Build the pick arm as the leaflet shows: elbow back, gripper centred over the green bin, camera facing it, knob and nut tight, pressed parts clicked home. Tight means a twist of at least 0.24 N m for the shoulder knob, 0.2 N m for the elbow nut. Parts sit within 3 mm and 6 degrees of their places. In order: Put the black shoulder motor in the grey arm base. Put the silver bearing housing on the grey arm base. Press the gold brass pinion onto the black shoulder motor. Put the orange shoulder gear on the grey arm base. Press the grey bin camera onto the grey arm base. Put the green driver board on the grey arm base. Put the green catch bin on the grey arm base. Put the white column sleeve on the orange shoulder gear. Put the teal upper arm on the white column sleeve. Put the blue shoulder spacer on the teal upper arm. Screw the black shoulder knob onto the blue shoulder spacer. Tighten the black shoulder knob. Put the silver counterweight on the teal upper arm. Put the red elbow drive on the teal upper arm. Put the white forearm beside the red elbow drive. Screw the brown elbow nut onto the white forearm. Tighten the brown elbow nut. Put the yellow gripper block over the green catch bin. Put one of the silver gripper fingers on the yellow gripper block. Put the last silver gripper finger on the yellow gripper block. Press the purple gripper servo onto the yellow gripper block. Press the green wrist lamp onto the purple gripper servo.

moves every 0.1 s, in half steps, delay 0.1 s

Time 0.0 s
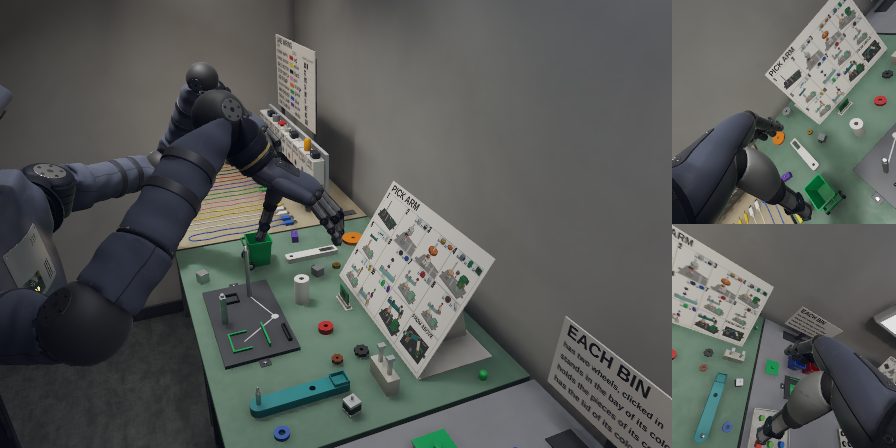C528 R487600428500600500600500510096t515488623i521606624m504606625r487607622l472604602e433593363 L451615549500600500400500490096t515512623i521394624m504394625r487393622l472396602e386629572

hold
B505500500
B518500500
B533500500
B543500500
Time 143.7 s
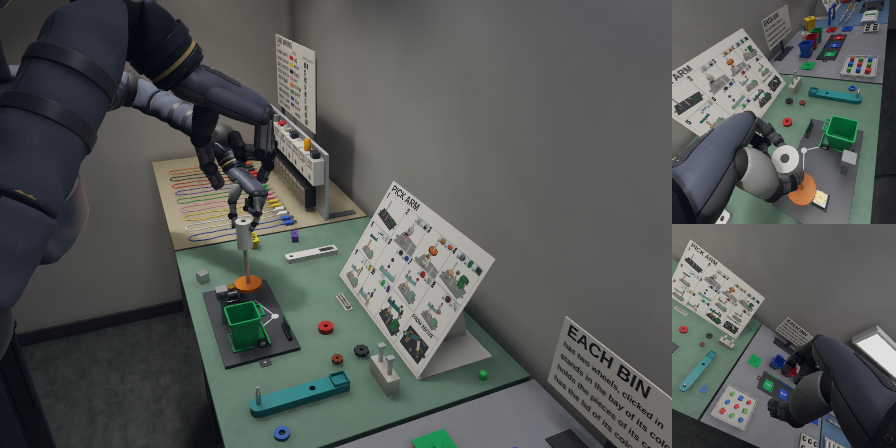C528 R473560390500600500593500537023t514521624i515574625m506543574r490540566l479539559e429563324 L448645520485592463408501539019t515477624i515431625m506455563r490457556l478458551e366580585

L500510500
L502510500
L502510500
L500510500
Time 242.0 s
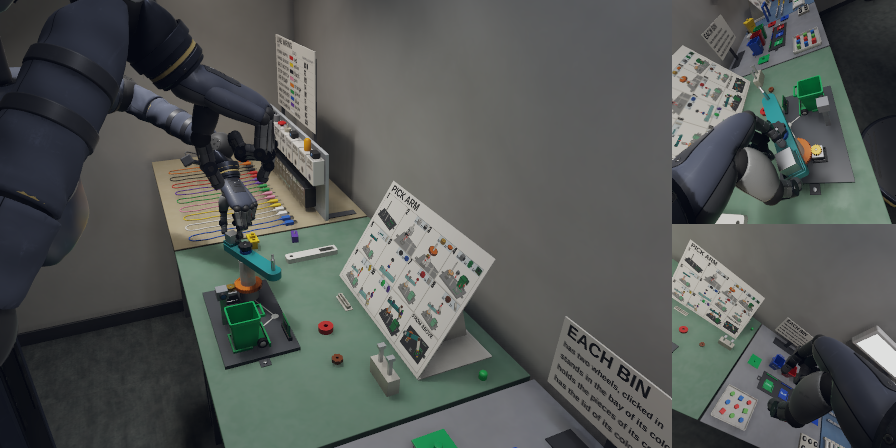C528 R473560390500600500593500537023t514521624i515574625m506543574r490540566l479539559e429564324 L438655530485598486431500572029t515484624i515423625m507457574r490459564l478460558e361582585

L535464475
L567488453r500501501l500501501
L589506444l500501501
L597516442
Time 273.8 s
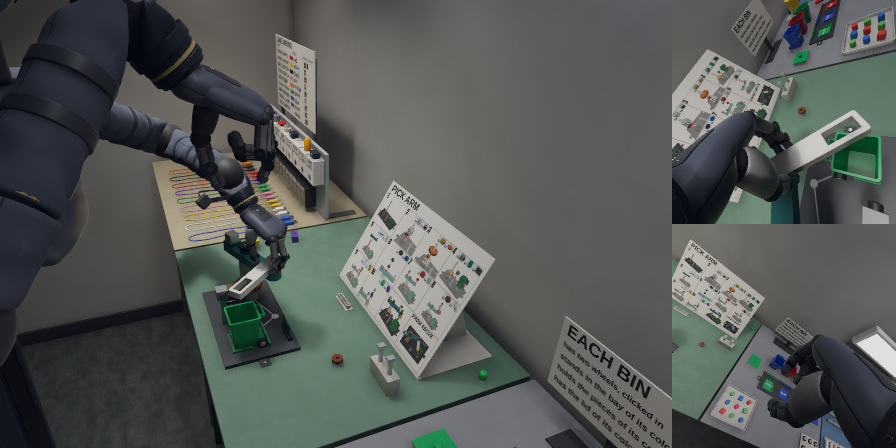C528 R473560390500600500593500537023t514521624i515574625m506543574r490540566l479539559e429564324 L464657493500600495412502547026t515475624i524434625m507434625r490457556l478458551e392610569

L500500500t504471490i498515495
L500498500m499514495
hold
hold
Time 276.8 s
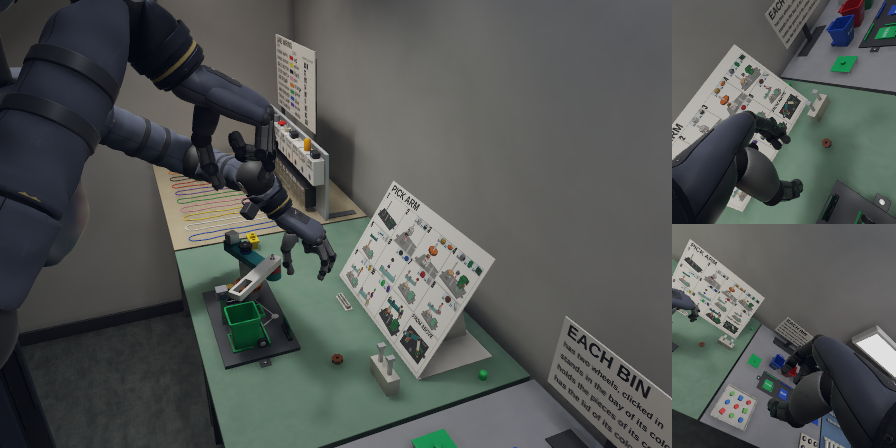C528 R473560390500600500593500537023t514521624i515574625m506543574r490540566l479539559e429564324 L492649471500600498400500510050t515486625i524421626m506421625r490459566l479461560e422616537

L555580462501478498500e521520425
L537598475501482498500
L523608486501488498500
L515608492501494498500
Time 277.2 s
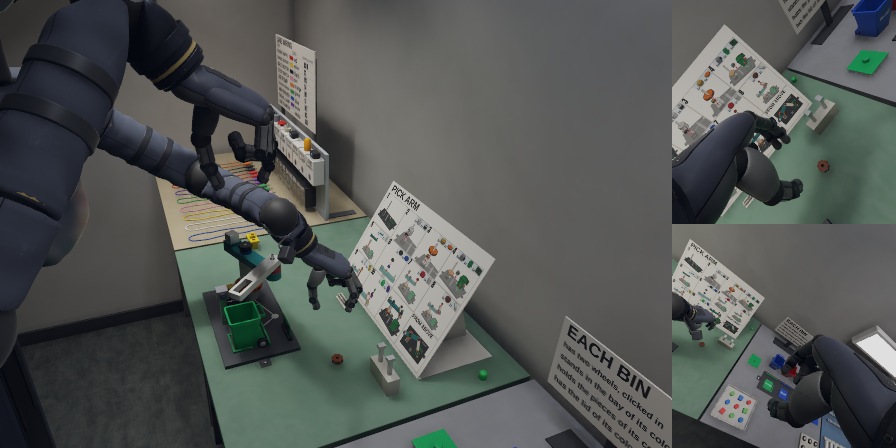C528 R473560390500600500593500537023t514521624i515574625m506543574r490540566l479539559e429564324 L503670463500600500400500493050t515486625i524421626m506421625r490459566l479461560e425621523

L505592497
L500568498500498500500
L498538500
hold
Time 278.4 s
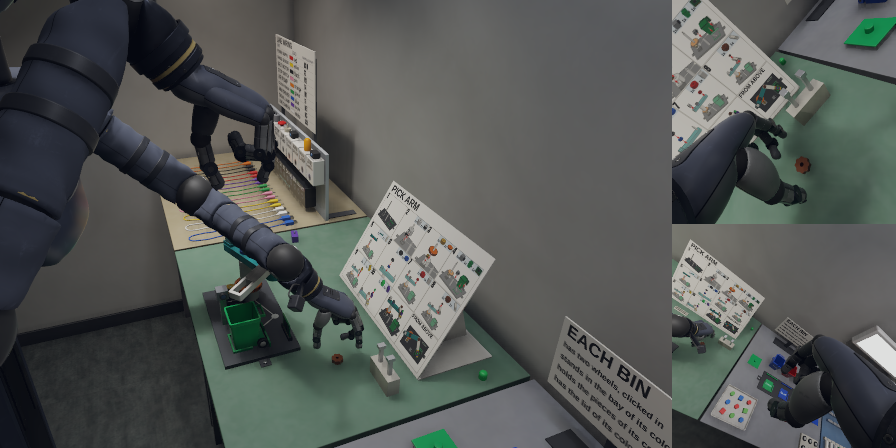C528 R473560390500600500593500537023t514521624i515574625m506543574r490540566l479539559e429564324 L504685463500600500400500491062t515504625i519401626m505451597r490459566l479461560e422625517

Lm501502486
Lm500500495
hold
Lt500488501i499508502m500500499
Lt500484501i499512502
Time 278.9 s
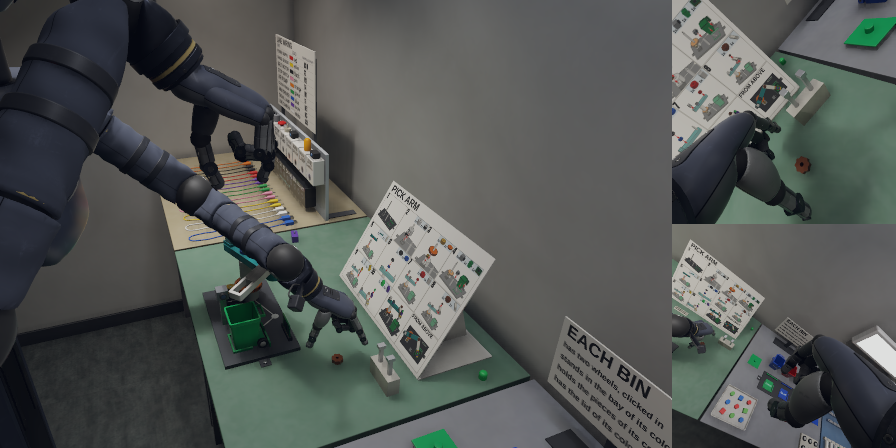C528 R473560390500600500593500537023t514521624i515574625m506543574r490540566l479539559e429564324 L504685463500600500400500491071t515512623i516394624m506456575r490459566l479461560e422625518

Li500513501
Lt500488500i500512500
Lt500486500i500511500
Lt500487500i500512500
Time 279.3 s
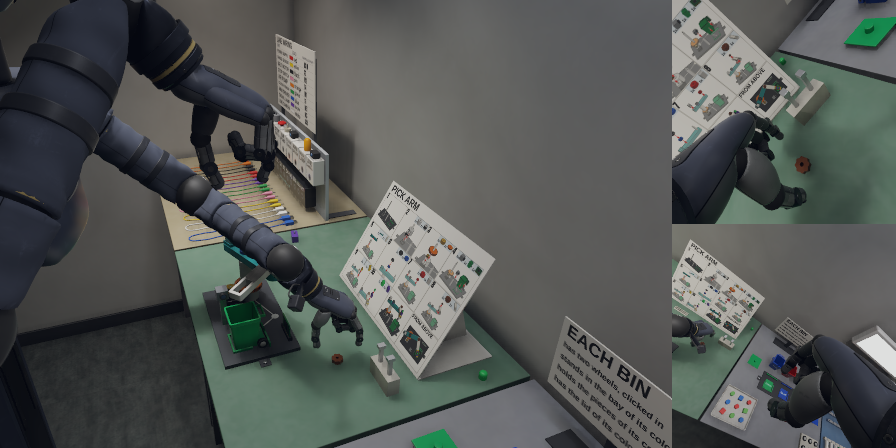C528 R473560390500600500593500537023t514521624i515574625m506543574r490540566l479539559e429564324 L504685463500600500400500491045t515493624i515411625m506456574r490459566l479461560e422625518

Lt500494500i500512500
Lt500497500i500505500
Lt500503500
Lt501492499i501509499m500500499r500500499l500500499
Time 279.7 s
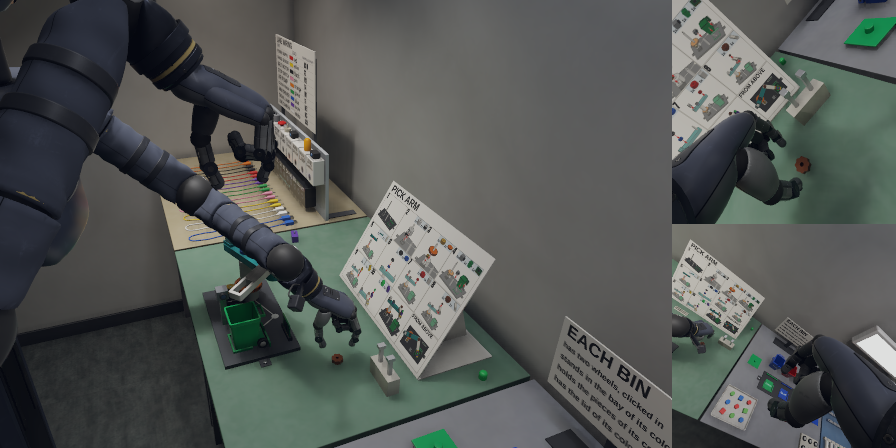C528 R473560390500600500593500537023t514521624i515574625m506543574r490540566l479539559e429564324 L504685463500600500400500491029t515484624i515422626m506456574r490459566l479461560e422625518

Lt500499500i500502500m500500499r500501500l500499500
Lt501492499i501509499r500500499l500500499
L500512498t499502500i499497500m500500501r500500501l500500501
L501534496e500502490
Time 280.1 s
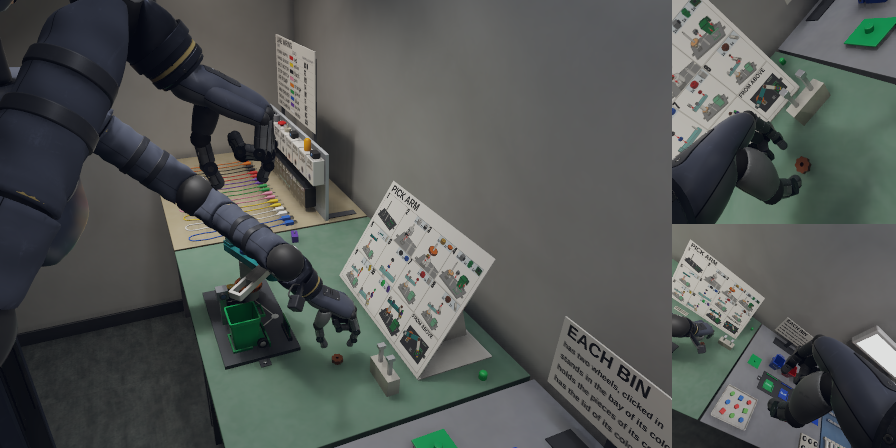C528 R473560390500600500593500537023t514521624i515574625m506543574r490540566l479539559e429564324 L504686463500600500400500491021t516479624i516429625m506456574r490460565l479461559e422625517

L501546496
L503546497i500498500
L501534498
hold
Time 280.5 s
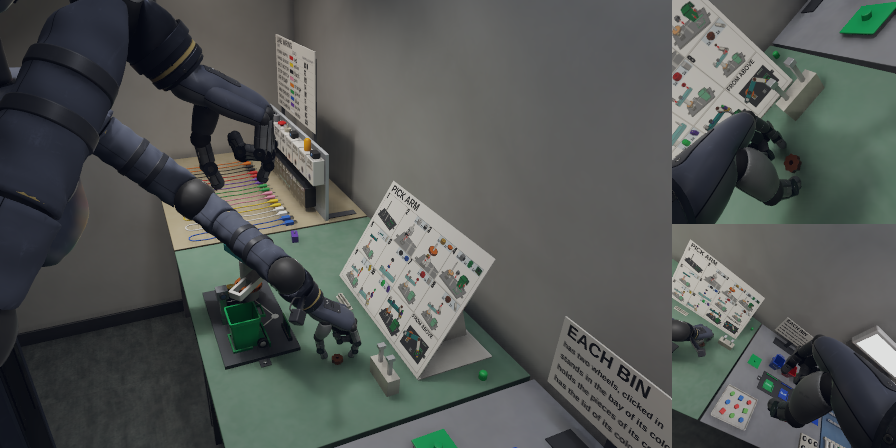C528 R473560390500600500593500537023t514521624i515574625m506543574r490540566l479539559e429564324 L505695462500600500400500492027t515482624i515424625m506456575r490460566l479461560e422627513

hold
hold
L500502500
Lt500495500i500504500
hold
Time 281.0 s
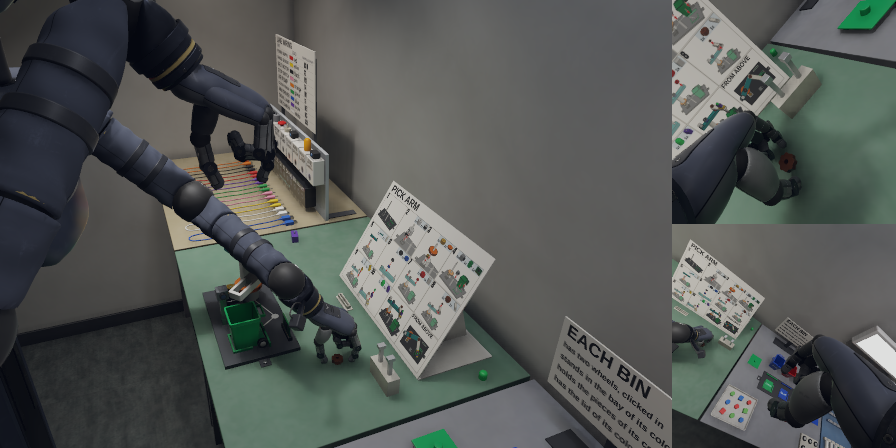C528 R473560390500600500593500537023t514521624i515574625m506543574r490540566l479539559e429564324 L505695462500600500400500492027t515482624i515424625m506456575r490460566l479461560e422627513

Li500504500
Lt500496500i500504500
Li500504500
Lt500497500i500504500
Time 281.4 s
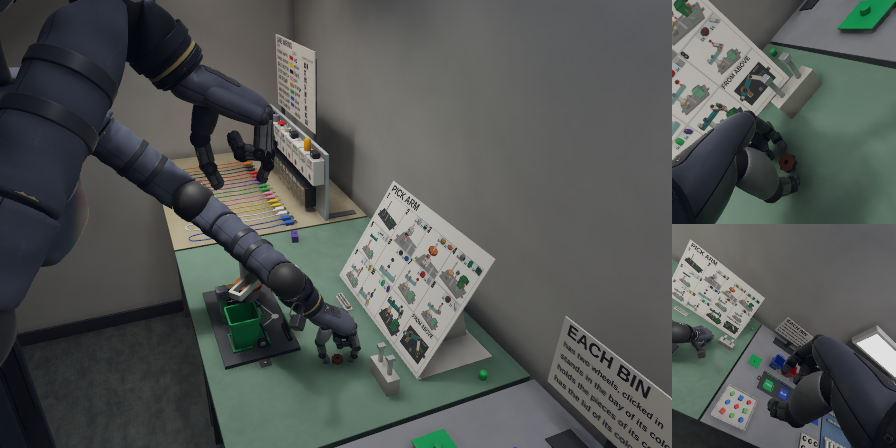C528 R473560390500600500593500537023t514521624i515574625m506543574r490540566l479539559e429564324 L505695462500600500400500491020t515477624i515427625m506456574r490460566l479461560e422627513

Lt500497500i500505500
L499502502500500500500t500496500i500505500
Li500505500
Lt500497500i500506500
Lt500496500i500506500
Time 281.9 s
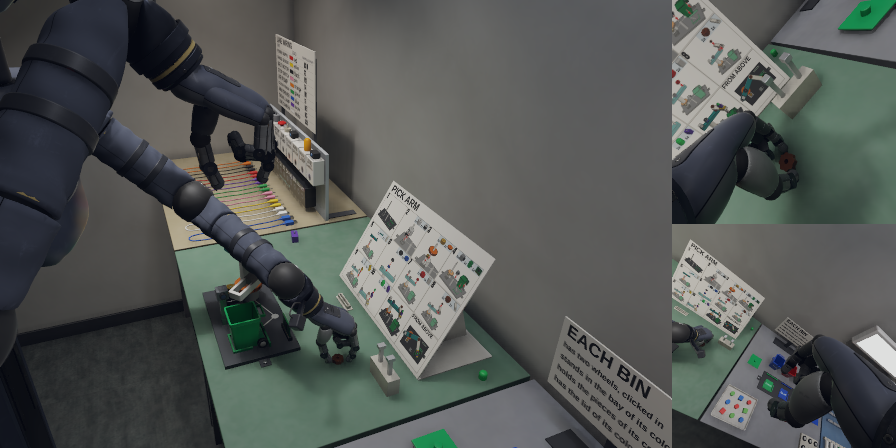C528 R473560390500600500593500537023t514521624i515574625m506543574r490540566l479539559e429564324 L505695462501600500400501492014t515473624i515431626m506456574r490460566l479461560e422627513

Li500507500
L498504500t500496500i501507499
Lt500500499i501504499
Lt501493498i502510497m500500498r500500498l500500498
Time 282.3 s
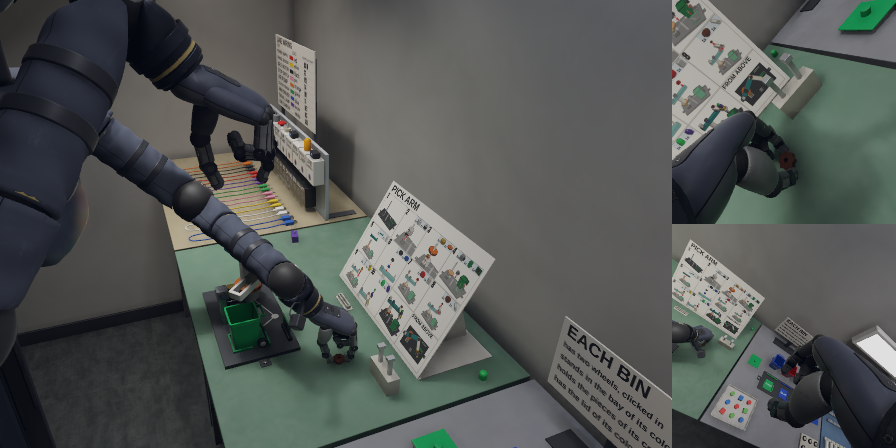C528 R473560390500600500593500537023t514521624i515574625m506543574r490540566l479539559e429564324 L505695462501600500400501492010t515471625i515434626m506456574r490460566l479461560e422627513

Lt501487496i502515495m500500497r500500497l501500497
Lt502483495i503518494
Lm500500497r500500497l501499497
Lm500500497r500500497
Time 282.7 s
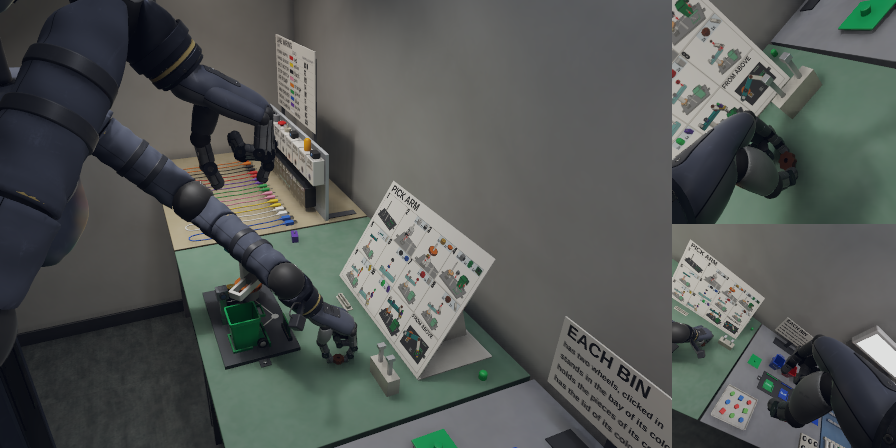C528 R473560390500600500593500537023t514521624i515574625m506543574r490540566l479539559e429564324 L505695462501600500400501491008t515470624i516436625m506456572r490460564l479461557e422627513

Lm500500497l501500498
Li502517495m500500497r500500497l500500498
L498488500
L497464503500502500500m500500497r500499497l500500498
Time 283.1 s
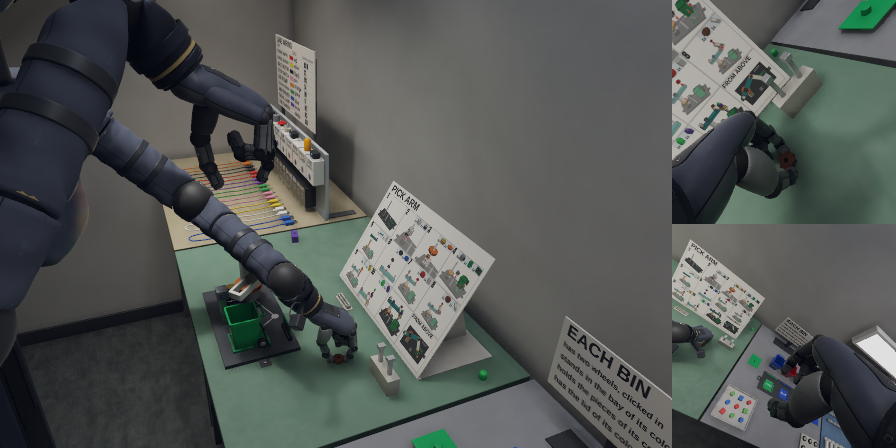C528 R473560390500600500593500537023t514521624i515574625m506543574r490540566l479539559e429564324 L504695462501600500400501491008t515470624i516436625m506456568r490460560l479460555e422627514

L491434514500504500500
L478418530500508500500m500500497r500499498l500499498e497482566
L465414541500512500500e491478582
L453418546500514500500m500499498r500499498e482480587
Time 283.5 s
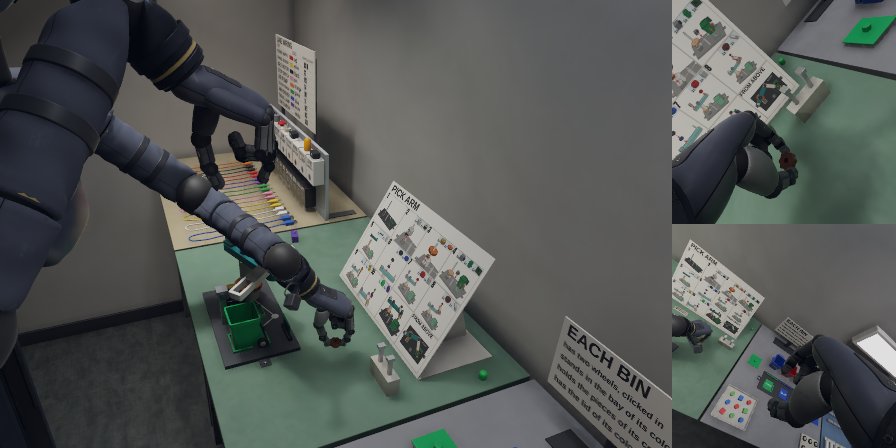C528 R473560390500600500593500537023t514521624i515574625m506543574r490540566l479539559e429563324 L501681466501600500400501496008t515470624i516437626m506456565r490459558l479460552e420624527

L446420550500516502500e476478588
L441422555500516502500m500499498l500499499e471472587
L440424557500516502500r499499499
L438428558500516502500
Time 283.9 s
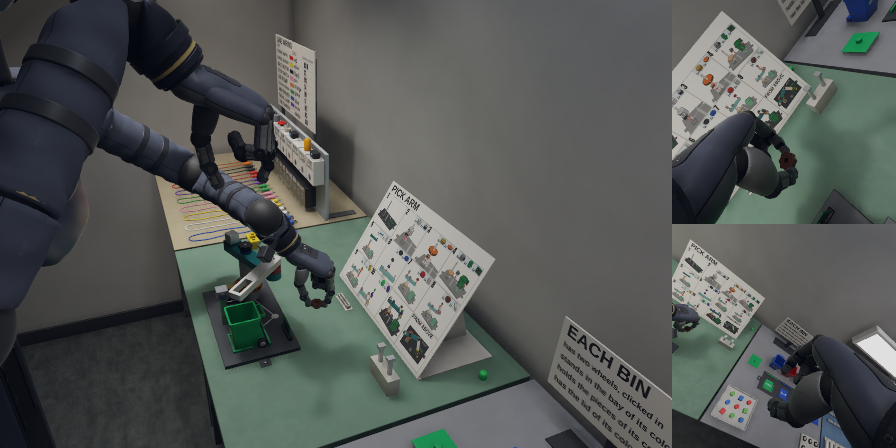C528 R473560390500600500593500537023t514521624i515574625m506543574r490540566l479539559e429563324 L488661479501600500400501509009t515470624i516437626m506455563r490458556l478458551e414618546

L438428558500518502500
L442428557500518502500
L445434554500516502500
L444442557500518502500
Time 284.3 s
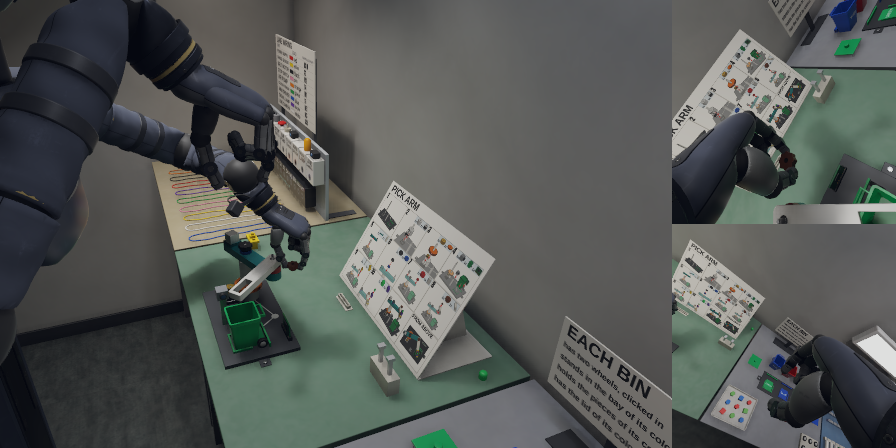C528 R473560390500600500593500537023t514521624i515574625m506543574r490540566l479539559e429564324 L475646491501600501402501521009t515470624i516437626m507455562r490458556l478458551e404610562

L454472548500516500500
L472514529
L485532514499504502500
hold
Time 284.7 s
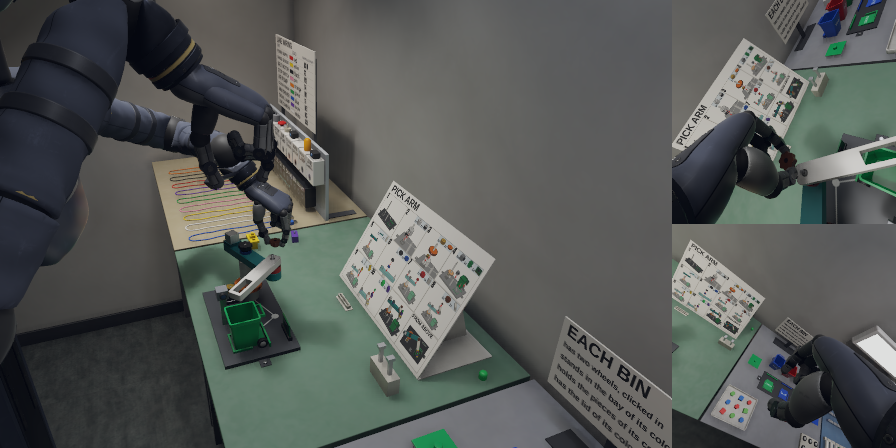C528 R473559390500600500593500537023t514521624i515574625m506543574r490540566l479539559e429564324 L468645499501600500404501528009t515470624i516437626m507455562r490458556l478458551e395606570

L500504500
Lt503483495r500499500
hold
L498502500
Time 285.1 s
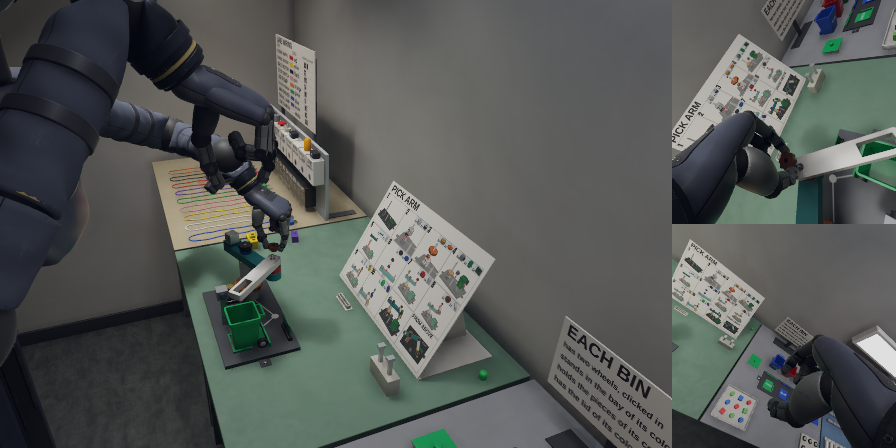C528 R473560390500600500593500537023t514521624i515574625m506543574r490540566l479539559e429563324 L468646499501600500404501529009t516470624i516437626m507455562r490457556l478458551e395606570

L498508500500500498500
L496512501
L496512501497500497500
L496512501
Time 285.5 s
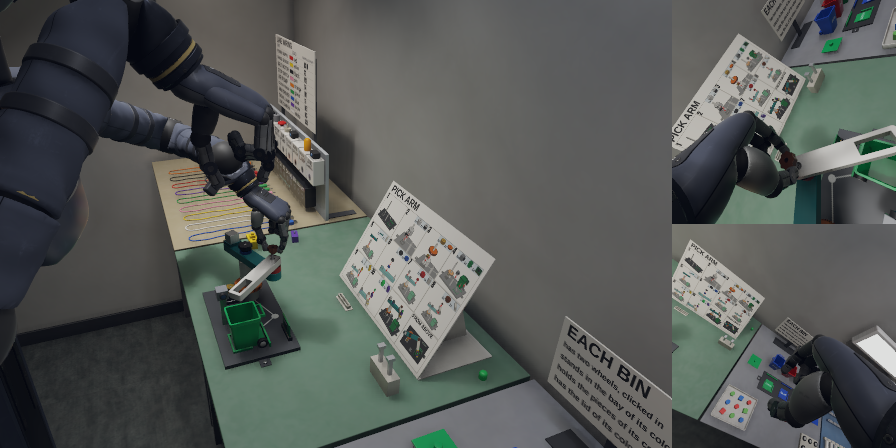C528 R473560390500600500593500537023t514521624i515574625m506543574r490540566l479539559e429563324 L467648499502600500404502529009t516470624i516436626m507455562r490457556l478458551e393607570

L496512499e499498502
L498512500
L502512500
L502512500
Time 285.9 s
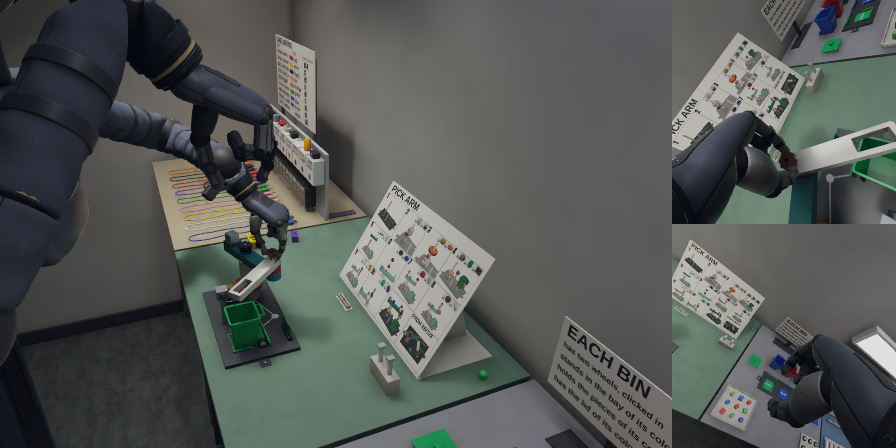C528 R473560390500600500593500537023t514521624i515574625m506543574r490540566l479539559e429564324 L467651499503600499404503529009t516470624i516437626m507455562r490457556l478458551e393607571

L501510498
L500500500
L500498500
hold
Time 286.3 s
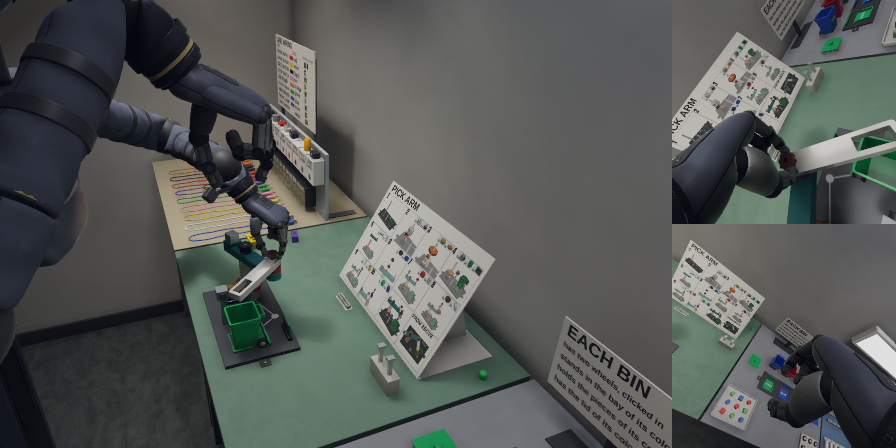C528 R473560390500600500593500537023t514521624i515574625m506543574r490540566l479539559e429564324 L467651499503600499404503529009t516470624i516436626m507455562r490457556l478458551e393607571

Lt501484495
hold
hold
L500500498500530500500
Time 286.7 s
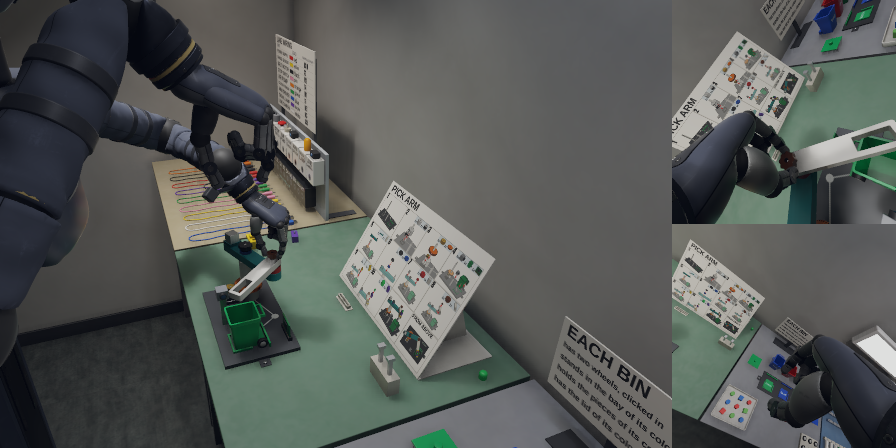C528 R473560390500600500593500537023t514521624i515574625m506543574r490540566l479539559e429564324 L467651499503600499404503529009t516470624i516437626m507455562r490457556l478458551e393607571

L498502499500560500500
L498502500500570500500
L500502500500570500500
L500502502500570500500
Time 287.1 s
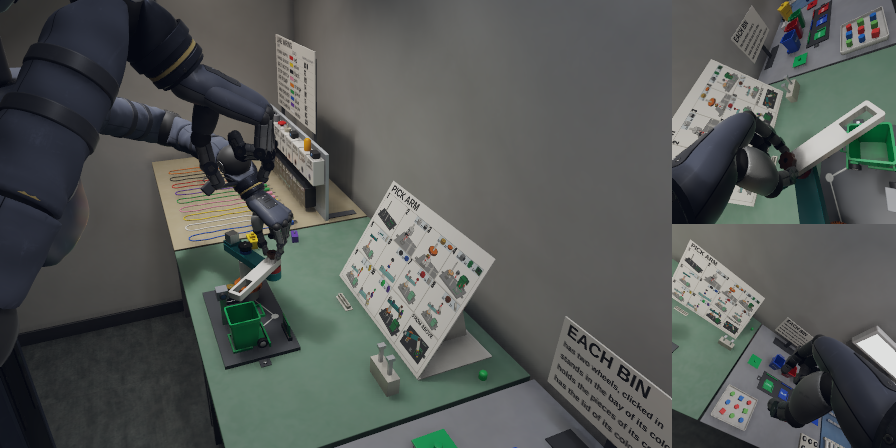C528 R473560390500600500593500537023t514521624i515574625m506543574r490540566l479539559e429564324 L467651499502600498424502565009t516470624i515436626m507455562r490457556l478458551e393600574

L500500502500572500500
L500500500498572500500
L498502500498572500500
L500500500500572500500
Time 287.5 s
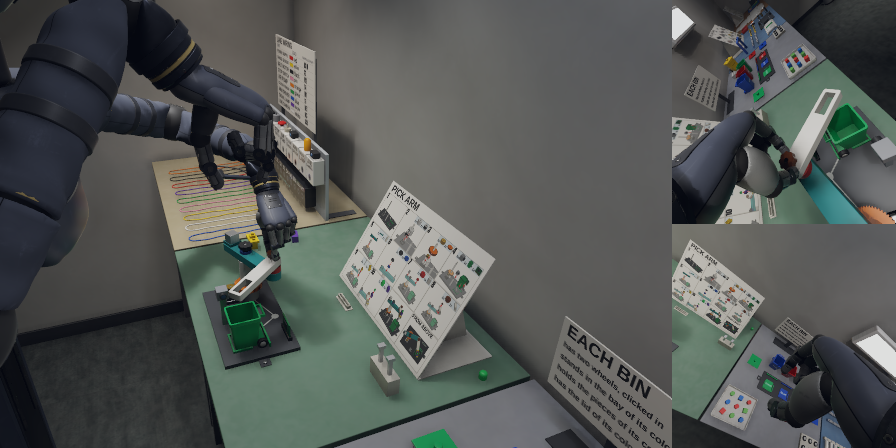C528 R473560390500600500593500537023t514521624i515574625m506543574r490540566l479539559e429564324 L467651499501600497468503595009t517470624i515436626m507455562r490457556l478458551e400599571

L500500500500572500500
L500500500500572500500
L498502500500572500500
L498502500500570500500
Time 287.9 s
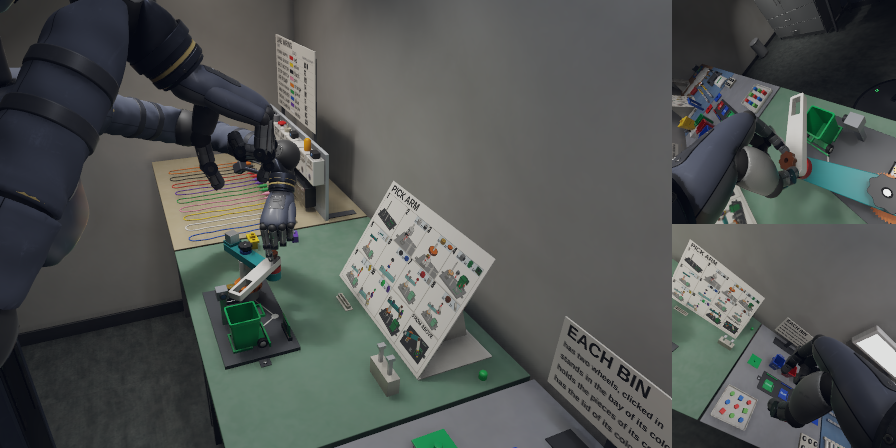C528 R473560390500600500593500537023t514521624i515574625m506543574r490540566l479539559e429564324 L467651499499600497522503597009t516470624i515437626m507455562r490457556l478458551e411601563

L500502500502570500500
L500502498502572500500e555488454
L500502498502572500500
L500504500500570502500
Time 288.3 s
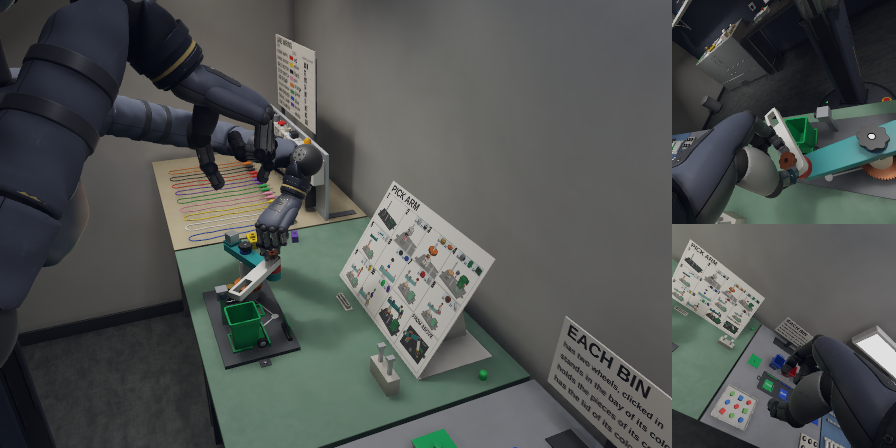C528 R473560390500600500593500537023t514521624i515574625m506543574r490540566l479539559e429564324 L467651499498600498569503572009t517470624i515437626m507455562r490457556l478458551e422599553

L500504500500570502500e542484453
L501502498502570500500e544464459
L501504498501566498500e539454466
L500502500500542500500
